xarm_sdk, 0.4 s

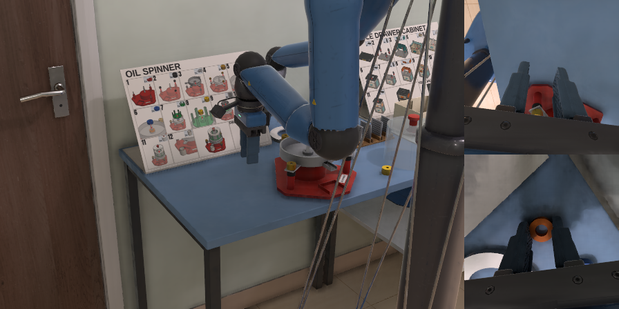R 607 -305 15, 13 11 -98, 64 -77 0, 27. L 323 127 132, 0 0 -100, 86 -51 0, 32. Base. Camera -515 1176 749, 59 -69 -42, -76 -65 -1
right.set_servo_cartesian([606.7, -305.2, 14.9, -179.8, -10.0, 39.9])
right.set_gripper_position(248)
left.set_servo_cartesian([323.4, 126.9, 131.9, -179.9, -0.2, 59.1])
left.set_gripper_position(286)
base.move(0.0, 0.0, 0.0)

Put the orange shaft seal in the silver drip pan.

right.set_servo_cartesian([606.0, -305.9, 20.5, -179.8, -10.1, 39.9])
right.set_gripper_position(13)
base.move(0.0, -0.1, 0.0)
